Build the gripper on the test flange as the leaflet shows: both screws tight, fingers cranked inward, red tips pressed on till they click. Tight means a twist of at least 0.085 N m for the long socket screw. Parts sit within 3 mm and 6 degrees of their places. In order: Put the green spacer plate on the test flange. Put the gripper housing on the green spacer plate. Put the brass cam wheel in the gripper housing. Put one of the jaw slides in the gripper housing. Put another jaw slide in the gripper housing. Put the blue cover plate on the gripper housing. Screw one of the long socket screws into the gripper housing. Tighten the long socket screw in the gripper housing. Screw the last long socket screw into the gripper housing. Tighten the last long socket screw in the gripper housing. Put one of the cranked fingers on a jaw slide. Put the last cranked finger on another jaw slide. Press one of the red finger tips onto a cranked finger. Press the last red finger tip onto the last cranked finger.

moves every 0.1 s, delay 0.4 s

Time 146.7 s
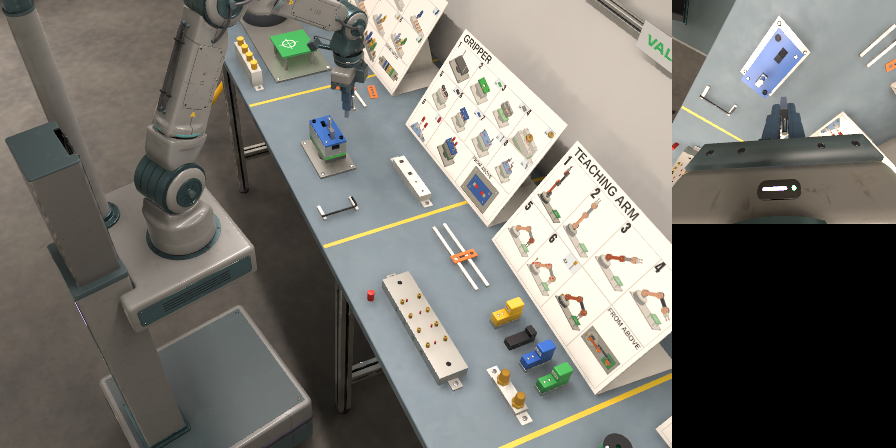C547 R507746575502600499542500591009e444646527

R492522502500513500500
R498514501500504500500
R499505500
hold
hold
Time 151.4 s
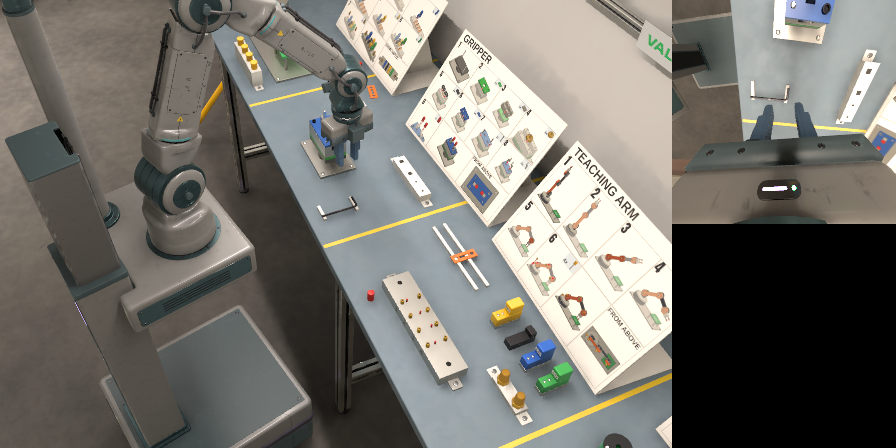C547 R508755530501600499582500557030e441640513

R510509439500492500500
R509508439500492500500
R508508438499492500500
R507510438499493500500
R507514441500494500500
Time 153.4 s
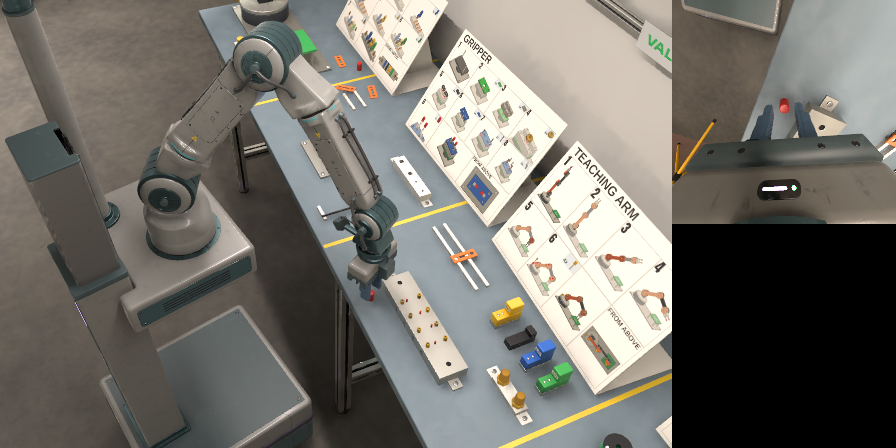C547 R519781458500600500561500579030e472653488

hold
R500500500500500500470
hold
hold
hold
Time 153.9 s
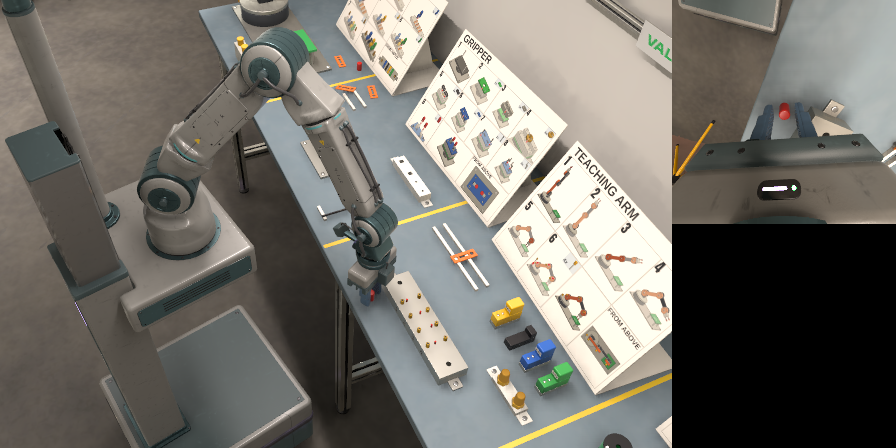C547 R519785458500600500561500579030e474655487

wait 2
R500486501
R499471502500499500500
R498456508500497500500
R496451517500495500500
R493457534500491500500
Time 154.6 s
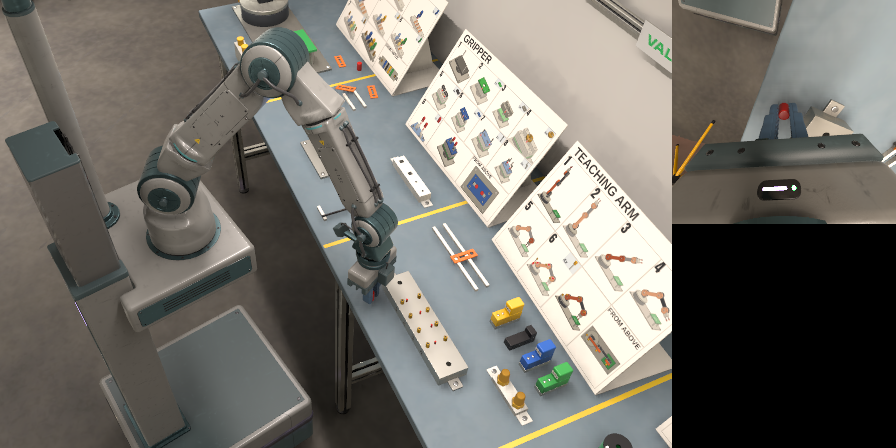C547 R519785458500600500561500579014e474655487

R490469548500488501500
R489481557500487501500
R488488560500486501500
R487490561501485500500
R488491561501484500500
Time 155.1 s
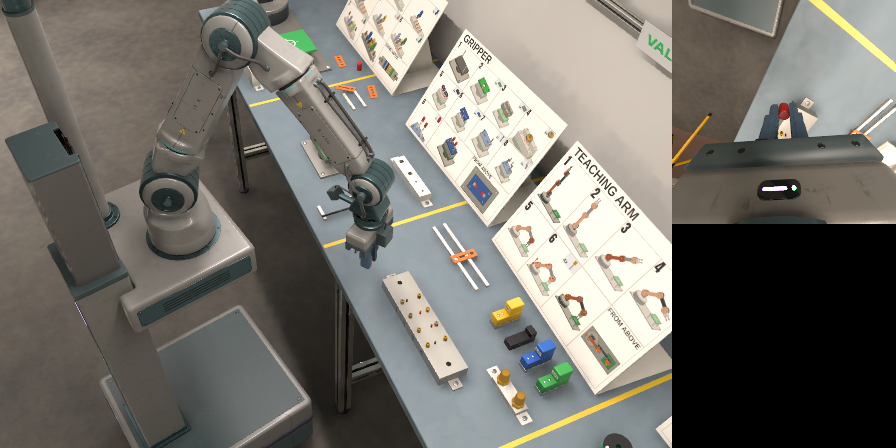C547 R517763468501600500552500585014e459645493

R488491561500483500500
R488491561500483501500
R488490561501483500500
R488490561501483500500
R488490561500483500500
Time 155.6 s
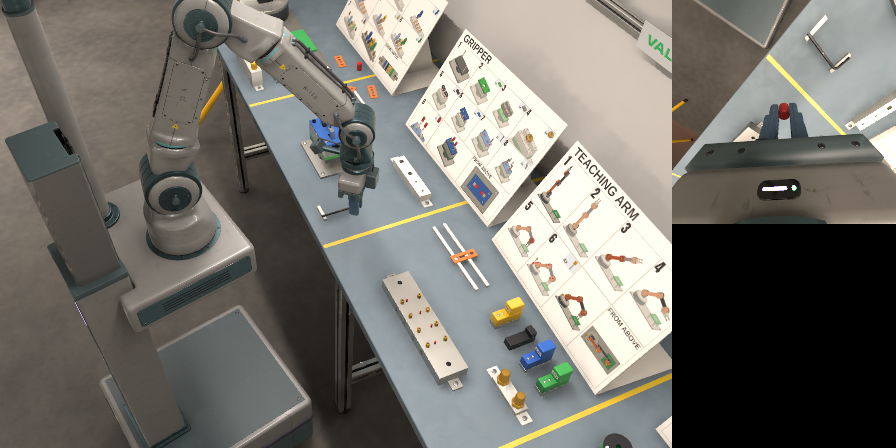C547 R511756500500600500528500596014e445640500

R488491561500483500500
R488491560501484500500
R487491560501485501500
R487490560500485501500
R488491560500486500500
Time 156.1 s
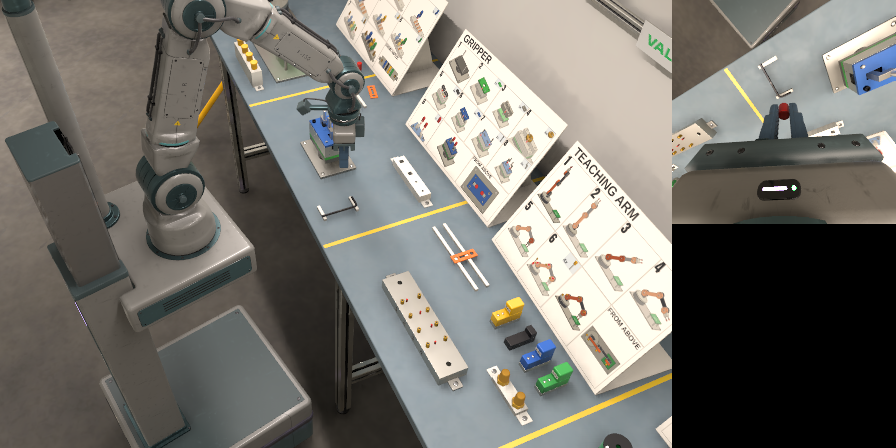C547 R505751532500600499496501600014e439638506

R489492556501488500500
R491494549501491500500
R493501536500494500500
R495507523500496500500
R498506511
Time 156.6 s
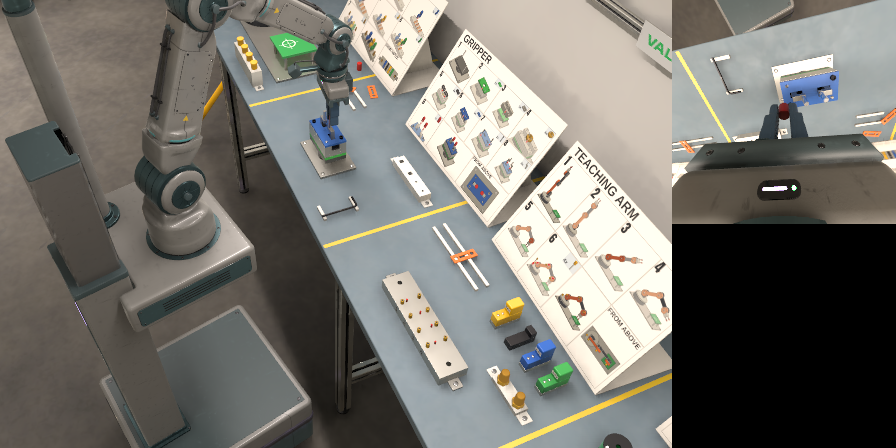C547 R499746564500600499470501595014e440641515

hold
hold
hold
hold
R500500499
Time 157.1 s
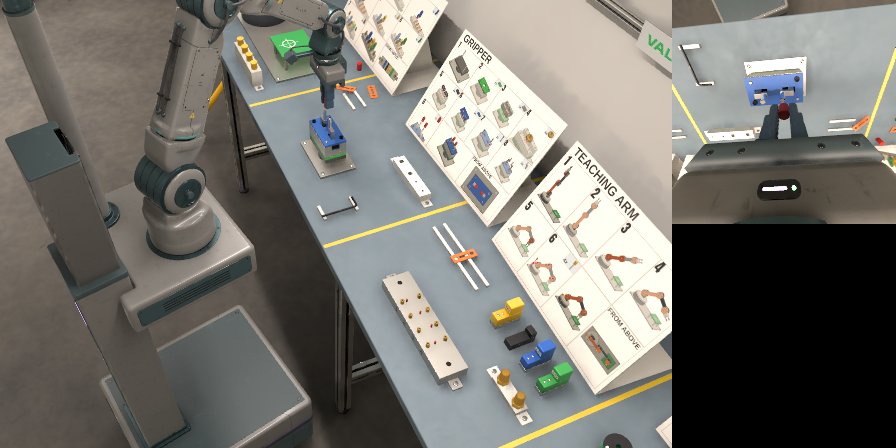C547 R496747578500600500462500592014e443644523

R499501499
R498503498
R497504498
R497504498
R498504499
R499505499
R500505499
R500505500
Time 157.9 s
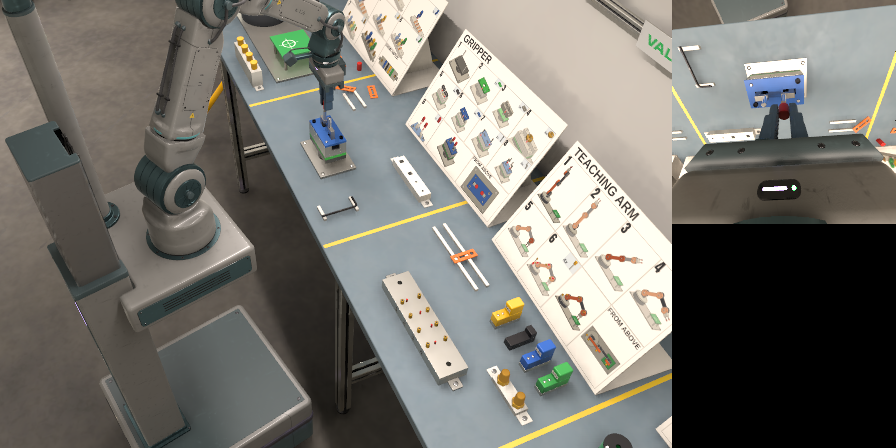C547 R495748578500600500462500592014e443644523

hold
R500501500
hold
hold
R500507501
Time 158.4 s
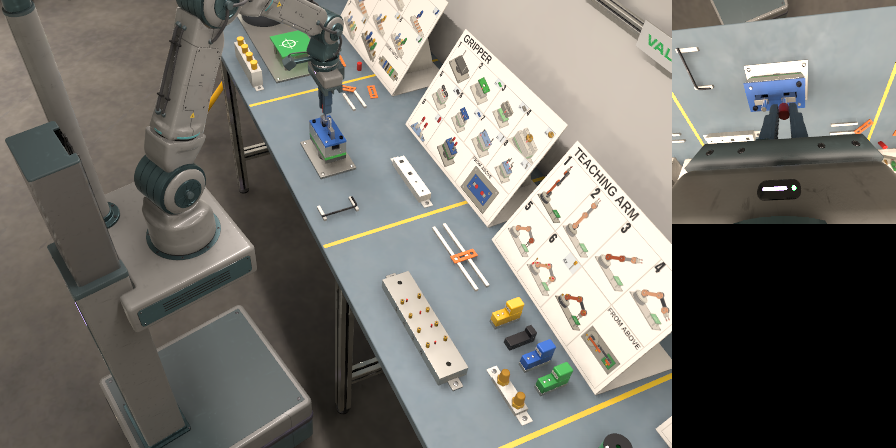C547 R495751577500600500462500592014e444644523

R499513502
R499513502
R499509501
R499509501
R499509501
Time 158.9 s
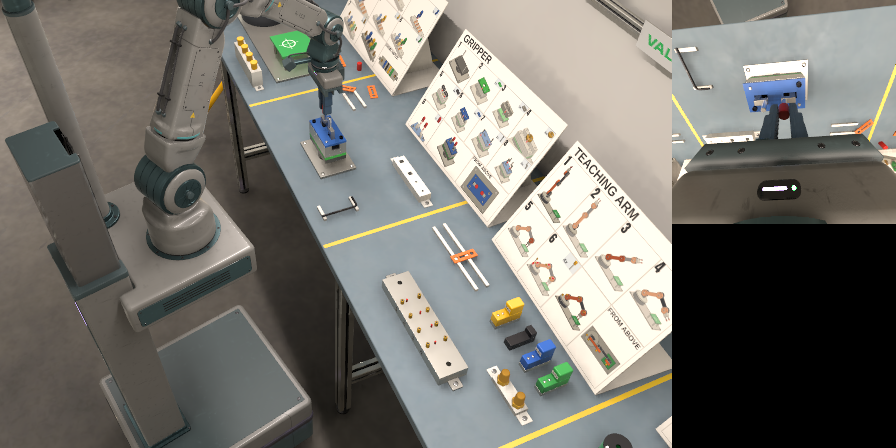C547 R495752577500600500462500592014e444644524

hold
hold
R500503500
R500501500500499500510
R500500500500500500506
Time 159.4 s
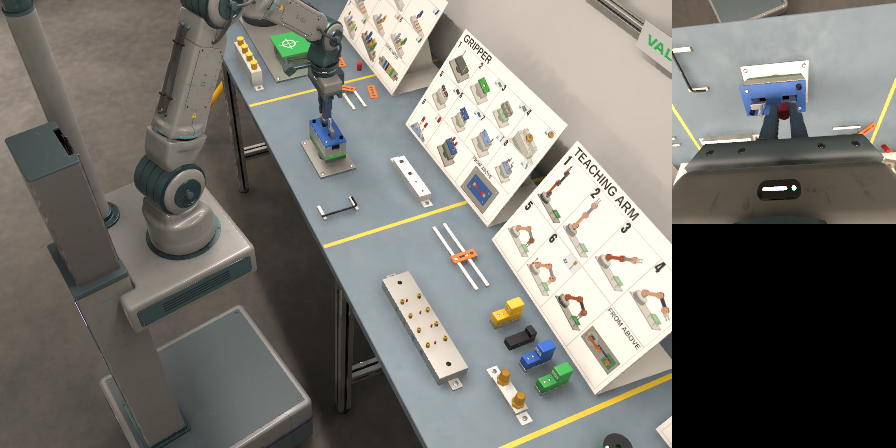C547 R495755578500600500462500593015e445645525

R499499501500500500500
R498499503
R498500505
hold
hold
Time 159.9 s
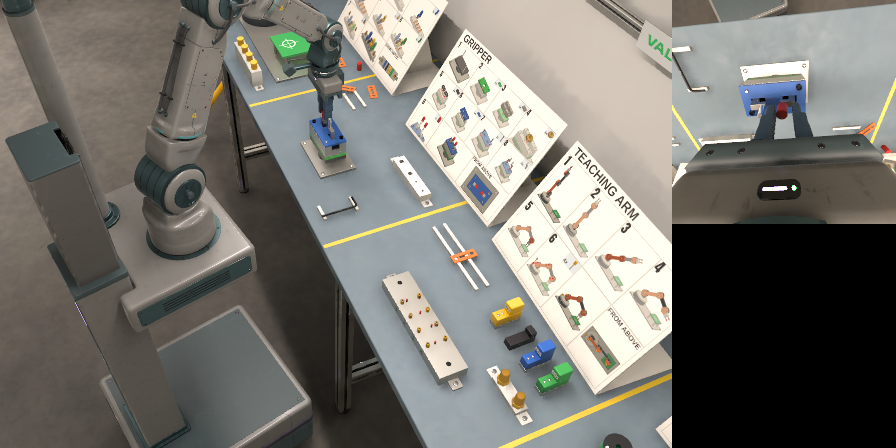C547 R495755578500600500462500592021e445645525

R500500499
R501500498
R501499497
R501499497
R501499498
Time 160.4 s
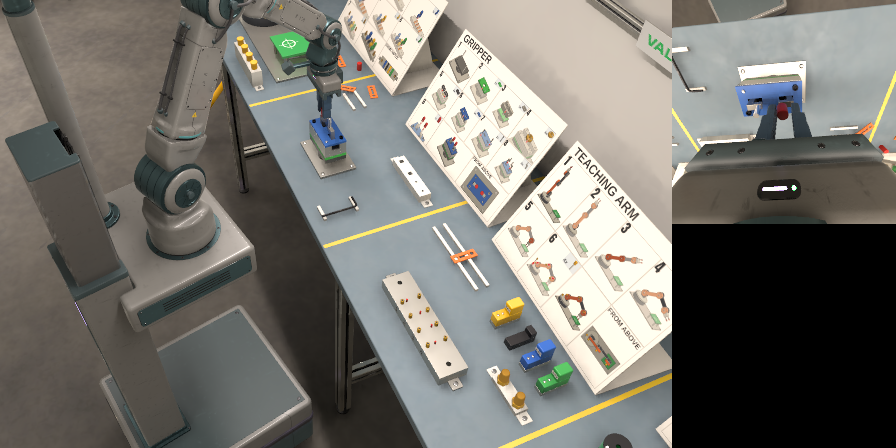C547 R494755579500600500462500592021e445645526

hold
hold
hold
R500490500
R500480500500500500510
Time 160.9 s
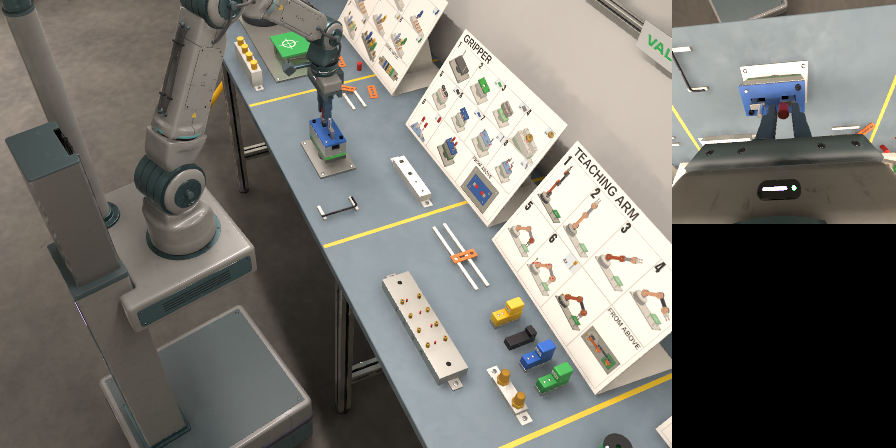C547 R494755578500600500461500592021e445645525

R500477500
R500481500
R500488500
hold
hold
hold
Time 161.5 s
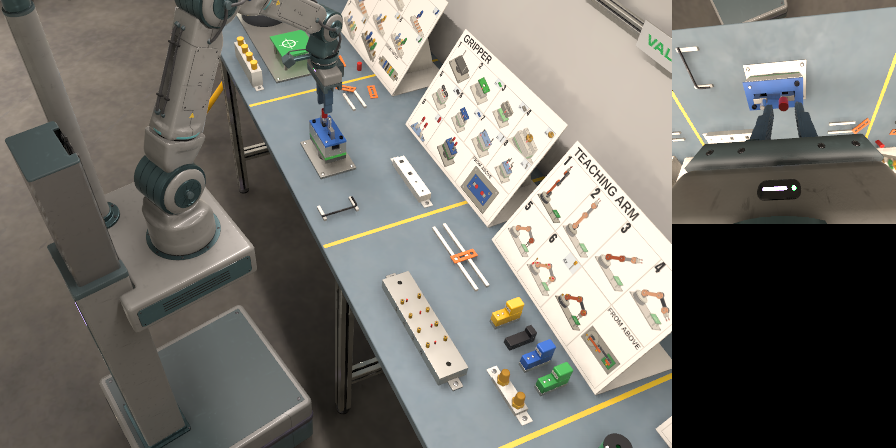C547 R494748578500600500462500592031e443643523

hold
hold
B497500505
B487500518
B473499537
R496499499 B461498554
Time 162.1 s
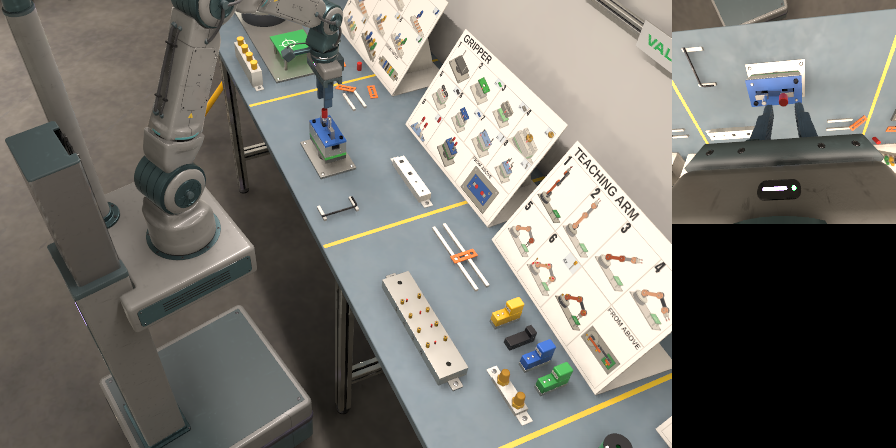C547 R494745578500600500462500592031e442643522

B454497563
R499500500 B453497563
B458498556
B468499542
B481499524
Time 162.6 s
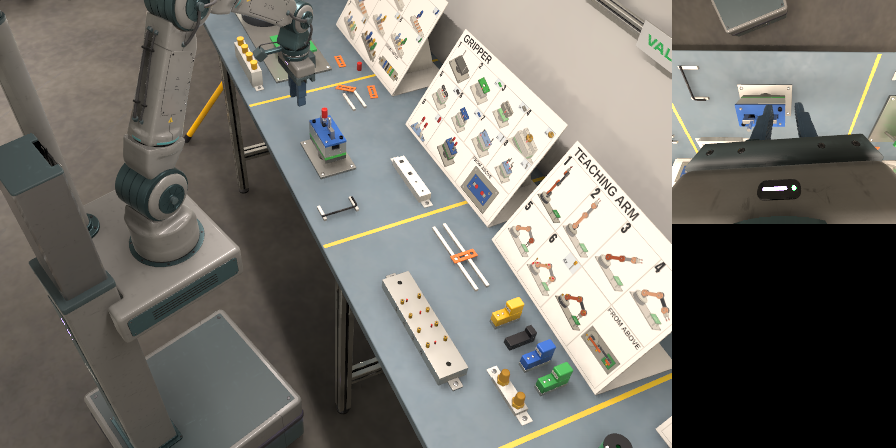C547 R473745580500600500451500587031e430643519

R503501501 B496500511
R503500500 B511500511
B525500523
R500501501 B537501540
R499501502 B548502555
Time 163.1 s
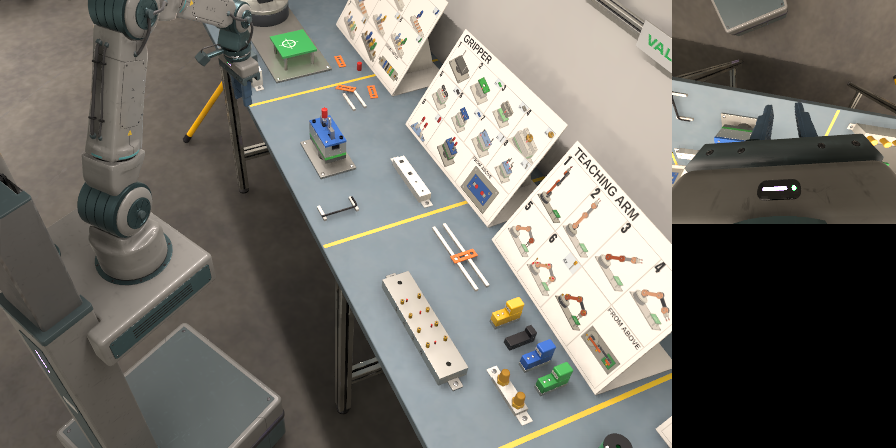C547 R443745579500600500438500578031e409643511

B556503564
B562504569
R499500501 B565504571
B564504570
B561504566
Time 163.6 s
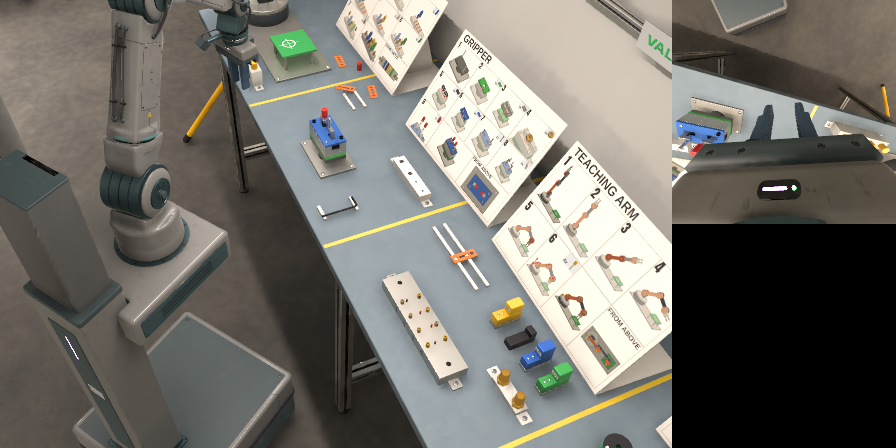C547 R439745600500600500429500570031e412643525

B554503560
R500500499 B545502549
B534502536
R501499498 B522501523
R501499499
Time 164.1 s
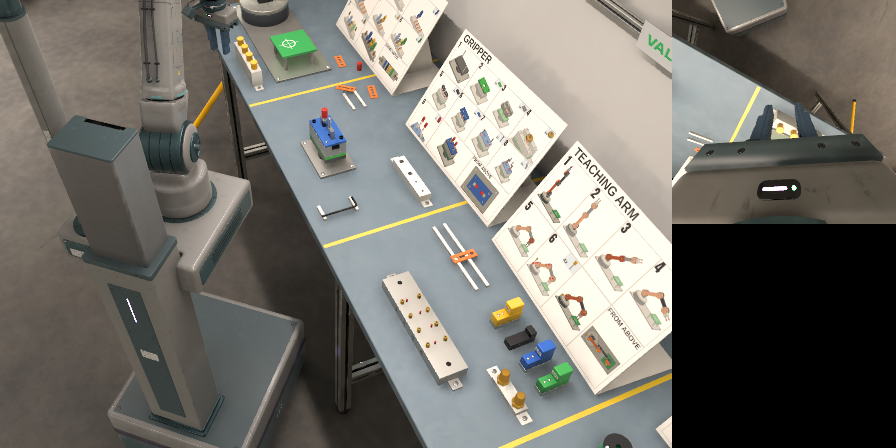C547 R421745639500600500413500550031e414643559

hold
hold
hold
hold
hold
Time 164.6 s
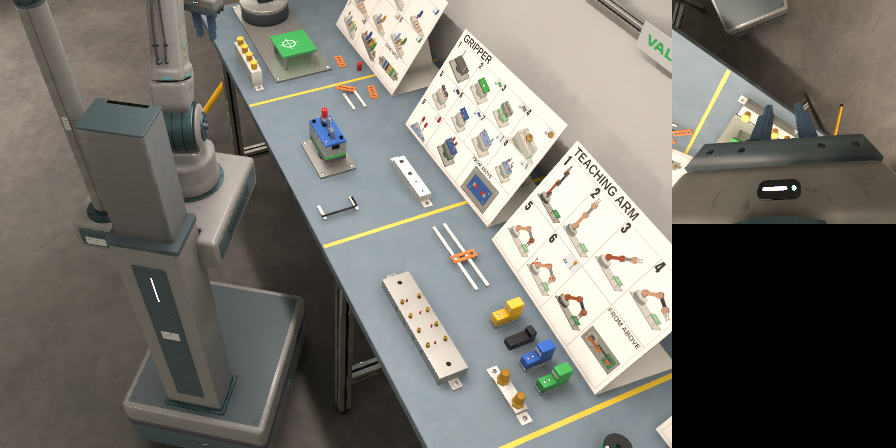C547 R412745652500600500409500541031e412643575

R502499500
R510495502500501500500
R521493504500502500500
R539499508500504500500
R554508511500506500500
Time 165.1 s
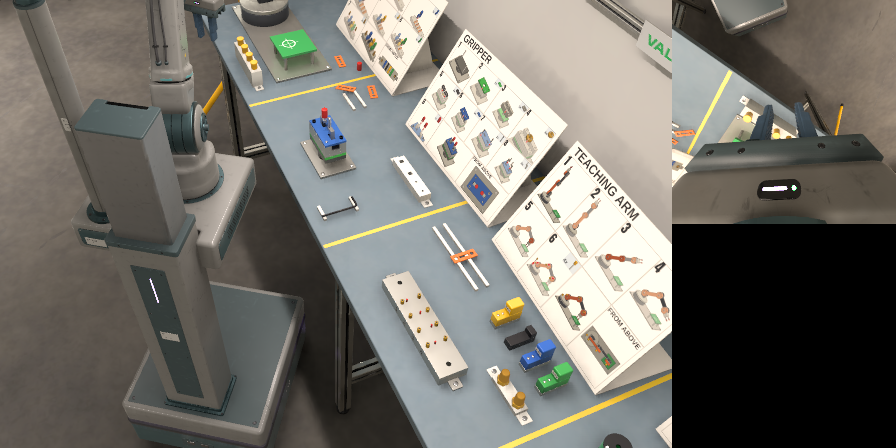C547 R413745652500600500409500542031e412643575

R563513513500507500500
R564513513500508500500
R564513513500508500500
R564513514500508500500
R564513513501509499500
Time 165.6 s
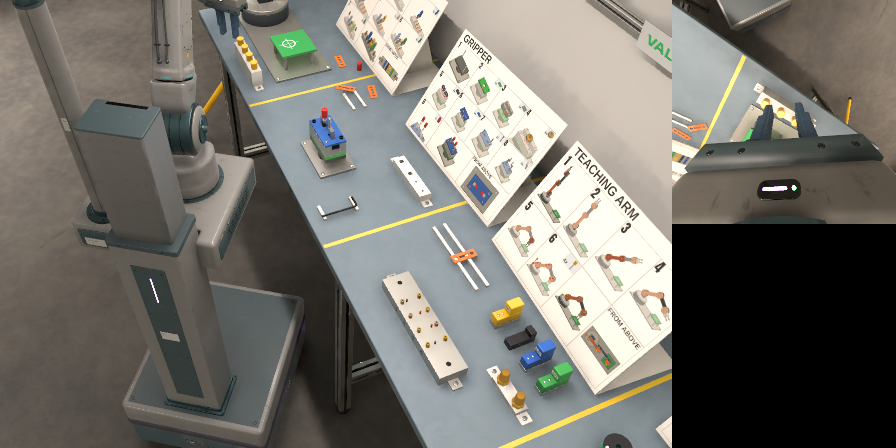C547 R431746655500600500412500548031e416644578

R564513513501510499500
R564513513500510500500
R564514513500509500500
R563514513501509499500
R563513513501509499500
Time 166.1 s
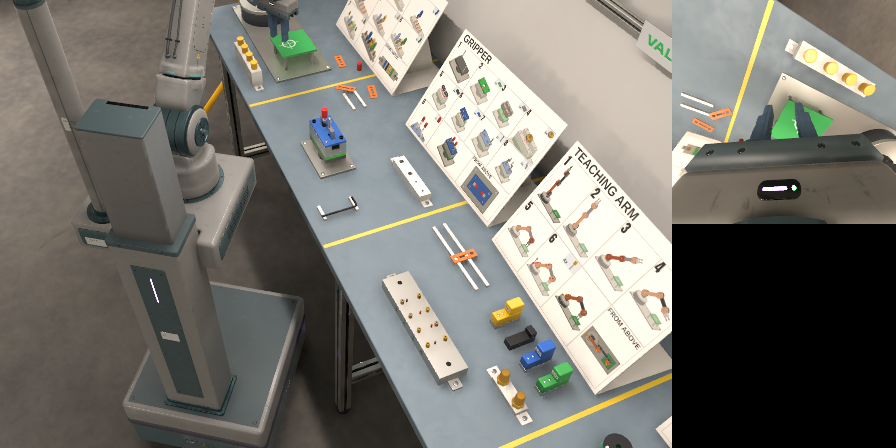C547 R465753662500600500421500561031e429653589

R563514513500508500500
R561518513500507500500
R552526511501506500500
R540532508501505499500
R524532505501504499500
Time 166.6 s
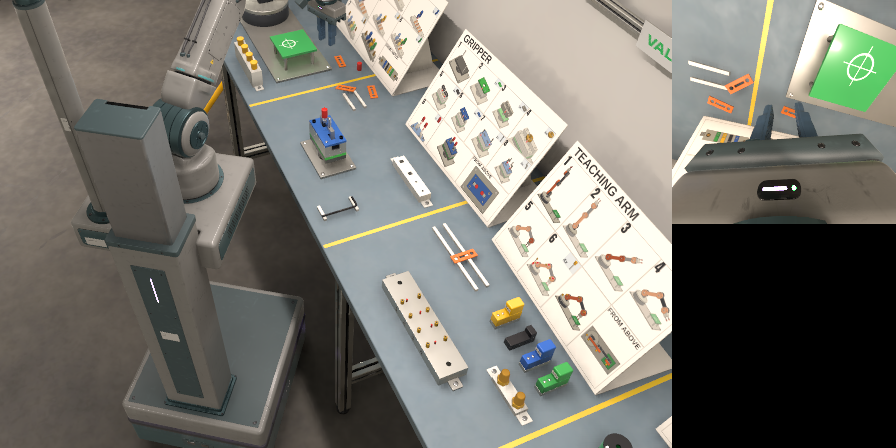C547 R498760668500600500432500573031e447669601

R509526503
R501514502
hold
R500500501
hold
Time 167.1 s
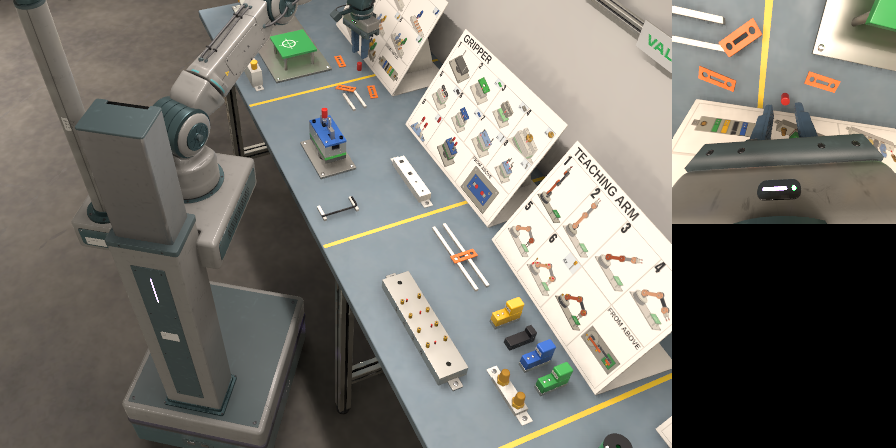C547 R520774672500600500439500579031e463693607

R499501500
R500509500
R499516500
R499519500
R499516500
R500510500
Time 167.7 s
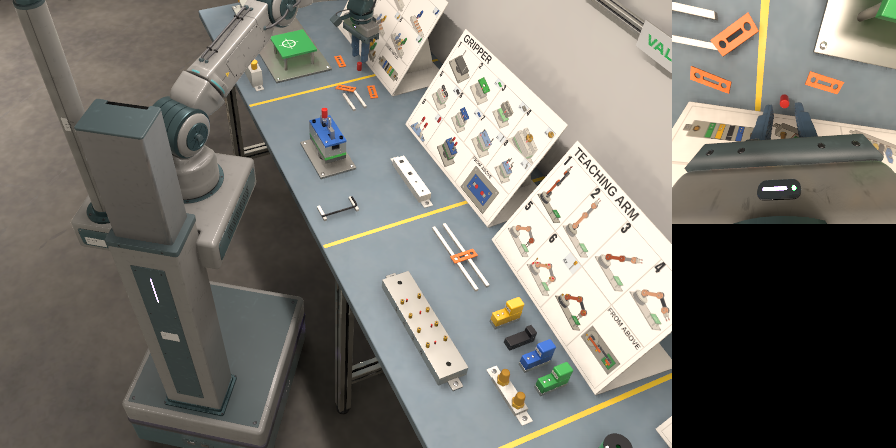C547 R520777673500600501439500579031e463695608

R500504500
R500501500
hold
R500500500500500500469
hold
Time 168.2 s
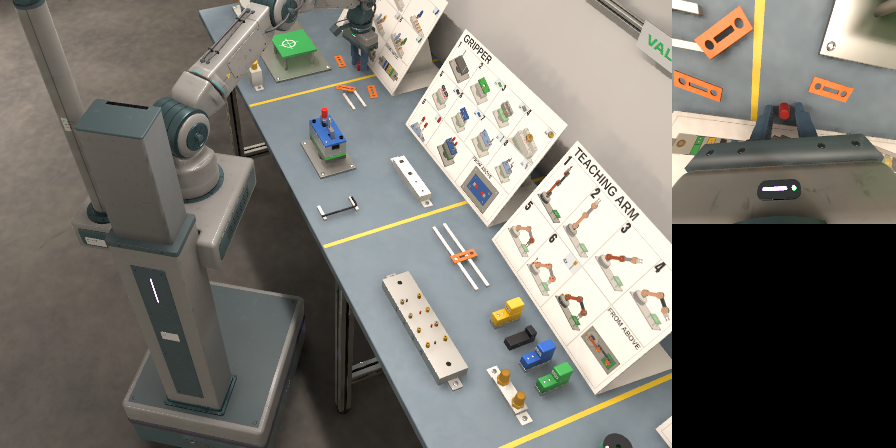C547 R519785673500600500439500579031e464698609

hold
hold
hold
hold
R500493500
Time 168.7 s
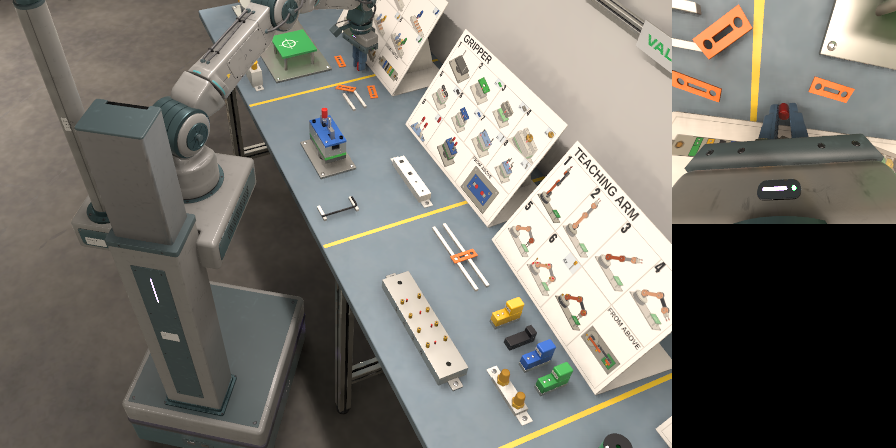C547 R519785673500600501439500579015e464699609

R500485500
R500474500
R499466498
R497458487499501500500
R494454471499502500500
R492462454500503500500
R490475442500504501500
